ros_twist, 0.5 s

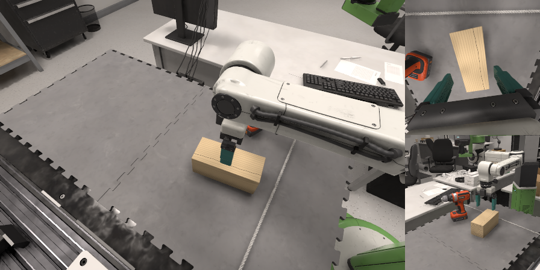R 309 506 155, 0 0 -100, -81 59 0, 94. Camera 49 649 574, 59 -14 -80, -23 -97 0

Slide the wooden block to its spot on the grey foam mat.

twist: {linear: {x: 0.000, y: 0.002, z: -0.064}, angular: {x: 0.00, y: 0.00, z: 0.00}}
gripper: {position: 0.094}
